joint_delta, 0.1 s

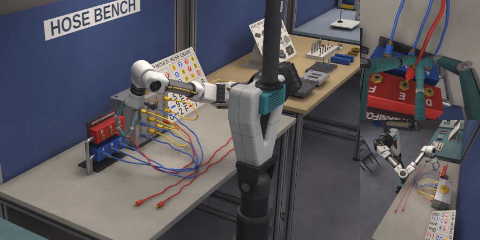R joints 60 23 -61 109 52 -102 -15, 613 -14 154, 28 9 -95, 7 99 12, 0, tips 0 -12 197, 2 1 198, -4 2 195. Torso joints 426. Base. Camera -831 1565 1159, 54 -74 -40, -80 -60 0

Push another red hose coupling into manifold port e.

R509491499469499509487545t500529487i464479477m529483483 B500500500
